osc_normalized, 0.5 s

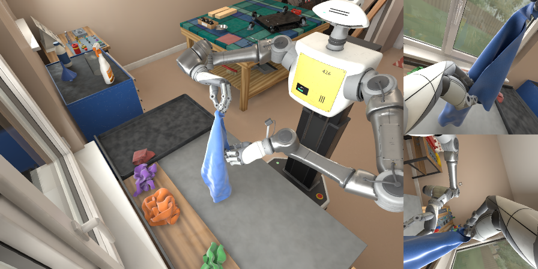R 618 -50 524, 39 67 -64, -54 72 43, 0, tips 17 40 135, 25 51 135, 8 54 137, -11 52 132. L 604 -24 314, 15 -84 -53, -98 -17 0, 13, tips 16 -36 134, 25 -65 135, 6 -66 135, -11 -66 131. Base. Camera 1027 448 1061, -37 -59 -72, -81 59 -7

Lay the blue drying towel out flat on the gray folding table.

[0.000, 0.000, 0.000, 0.000, 0.000, 0.000, 1.00, 0.000, 0.000, 0.000, 0.000, 0.000, 0.000, 0.000, 0.000, 0.000, 0.000, 0.000, 0.000, 0.000, 0.000, 0.000, 0.000, 0.000, 0.000, 1.00, 0.007, -0.038, 0.000, 0.001, 0.049, 0.001, 0.000, 0.038, 0.001, 0.000, 0.048, 0.001, 0.000, 0.000, 0.000]
